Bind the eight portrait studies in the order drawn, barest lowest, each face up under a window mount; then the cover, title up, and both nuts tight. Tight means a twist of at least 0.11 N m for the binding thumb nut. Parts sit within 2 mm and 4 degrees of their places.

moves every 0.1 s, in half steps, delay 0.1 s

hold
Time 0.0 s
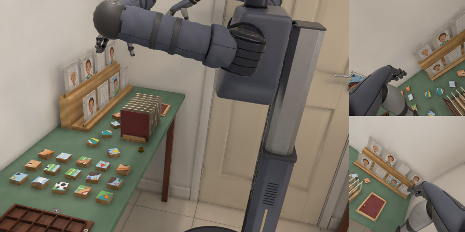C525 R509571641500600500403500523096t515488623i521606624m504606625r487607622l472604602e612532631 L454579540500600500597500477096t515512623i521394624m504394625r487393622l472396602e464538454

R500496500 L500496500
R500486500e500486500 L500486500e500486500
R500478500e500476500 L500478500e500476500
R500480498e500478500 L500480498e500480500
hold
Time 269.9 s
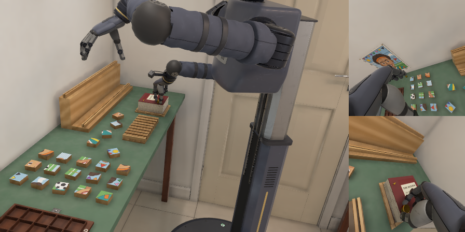C525 R493657619500600500454500589007t515530625i518560624m507545570r490542562l479540556e585611612 L448576507500600500599500515096t515512623i521394624m504394625r487393622l472396602e490534431

Rt503500499i497502500
Rt501496500i498504500
Rt501495500i499506500
Rt497496500i501504500
Rt491499500i507501500
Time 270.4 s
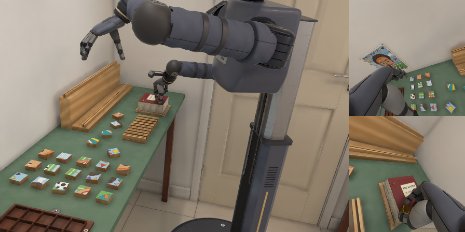C525 R493657619500600501454500589014t518526625i516565625m507545570r490542562l479540556e585610612 L449576507500600500599500515096t515512623i521394624m504394625r487393622l472396602e490534431

Rt486503500i513497500
Rt486506500i513494500
Rt492507500i508493500
Rt500508500i501492499
Rt506509499i496491498
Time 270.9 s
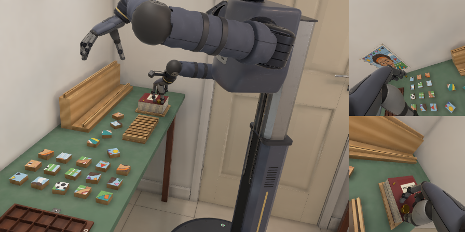C525 R494657619500600500454500589005t502531625i530558625m507545570r490542562l479540556e585610612 L448576507500600500599500515096t515512623i521394624m504394625r487393622l472396602e490534431

Rt507510499i494492498
Rt507507499i496496499
Rt507506499i497498499
Rt508505499i497498499
Rt509506498i496498498
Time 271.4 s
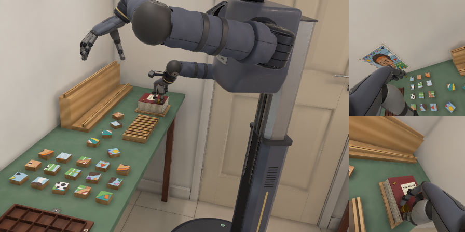C525 R494657618500600500454500589003t506532625i525555624m507545570r490542562l479540556e585610612 L449576507500600500599500515096t515512623i521394624m504394625r487393622l472396602e490534431

Rt510506498i495498498
Rt509507498i494497498
Rt508507498i494496498
Rt507508498
Rt506508498
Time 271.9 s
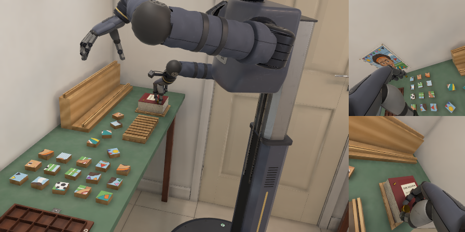C525 R493657619500600500454500589007t516530625i517559624m507545570r490542562l479540556e585611612 L448576507500600500599500515096t515512623i521394624m504394625r487393622l472396602e490534431

Rt502498499i498504500
Rt501495500i499506501
Rt498495500
Rt494497500i505503500
Rt488501500i511499500
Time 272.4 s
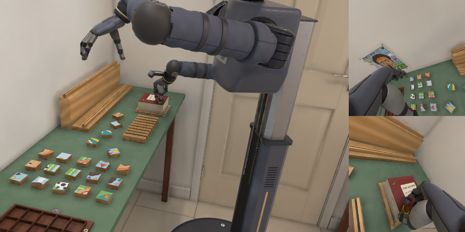C525 R494657619500600501454500589014t516526625i517565625m507545570r490542562l479540556e585610612 L449576507500600500599500515096t515512623i521394624m504394625r487393622l472396602e490534431

Rt485505500i513495500
Rt489507500i510493500
Rt496508500i503493499
Rt503509499i497492498
Rt507510499i495492498
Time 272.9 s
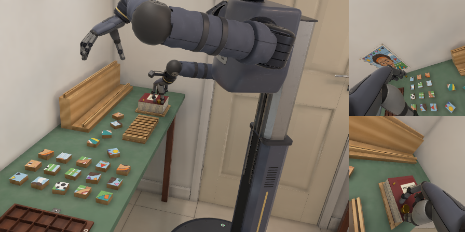C525 R494657619500600500454500589004t502532625i529556624m507545570r490542562l479540556e585610612 L449576507500600500599500515096t515512623i521394624m504394625r487393622l472396602e490534431

Rt508507499i496495499
hold
Rt508506499i497498499
Ri496498498
Rt509506498i495499498
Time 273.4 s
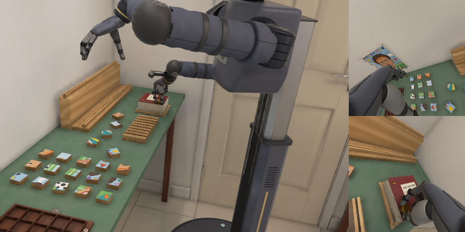C525 R494657618500600500454500589004t506532625i525555624m507545570r490542562l479540556e585610612 L449576507500600500599500515096t515512623i521394624m504394625r487393622l472396602e490534431

Rt510506498i495498498
Rt510507498i494497499
Rt508508498i495496499
Rt506508498
Rt502499499i498502500
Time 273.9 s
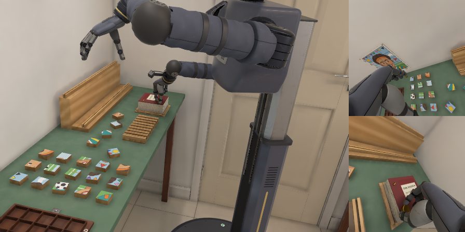C525 R493657619500600500454500589007t517531625i516560625m507545570r490542562l479540556e585611612 L448576507500600500599500515096t515512623i521394624m504394625r487393622l472396602e490534431

Rt501496500i499505500
Rt500495500i499506500
Rt496496500i502504500
Rt490499500i508500500
Rt486504500i513496500
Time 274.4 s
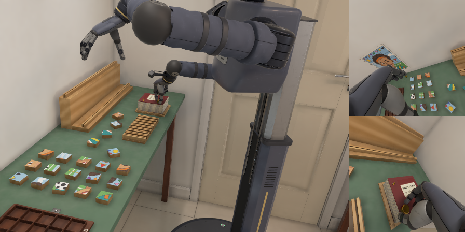C525 R494657619500600501454500589015t513526625i519565625m507545570r490542562l479540556e585610612 L449576507500600500599500515096t515512623i521394624m504394625r487393622l472396602e490534431

Rt487507500i513494500
Rt493508500i506493500
Rt501508500i499492499
Rt506510499i495491498
Rt508508499i495493498
